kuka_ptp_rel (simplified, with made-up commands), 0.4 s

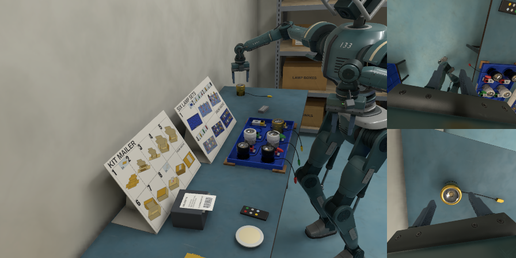R joints 72 94 -95 67 -79 69 -108, 283 -695 900, 0 0 -100, -98 19 0, 78. L joints 71 85 -58 132 -83 101 92, 310 335 1058, 0 0 -100, 70 -71 0, 39. Torso joints 437. Base. Camera 968 1135 1605, -16 -87 -47, -97 23 -10

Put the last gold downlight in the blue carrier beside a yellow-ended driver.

R: PTP_REL {A1 -2.54, A2 -2.42, A3 -2.49, A4 -2.91, A5 3.52, A6 -3.94, A7 -1.73}
R: GRIP(75.0)
